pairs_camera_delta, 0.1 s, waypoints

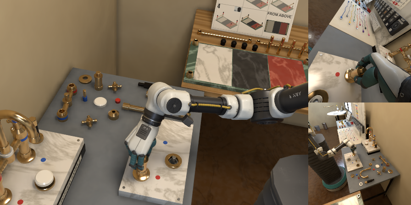R -36 186 1028, -8 73 68, -53 55 -65, 22, tips 14 27 124, 23 63 126, 6 64 126, -10 43 55, -22 41 50. Base. Camera 938, 8 -72 -69

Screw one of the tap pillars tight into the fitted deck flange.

position x=+1 y=+0 z=+0 rotation rx=-0.6 ry=+5.5 rz=+5.3 grip=-15 thumb thumb_x=+4 thumb_y=+28 thumb_z=-10 index index_x=-2 index_y=-16 index_z=-5 middle middle_x=+0 middle_y=-15 middle_z=-6 ring ring_x=+0 ring_y=+0 ring_z=+0 little little_x=+1 little_y=-1 little_z=+1 | base forward=+0 left=+1 turn_left=+0.0
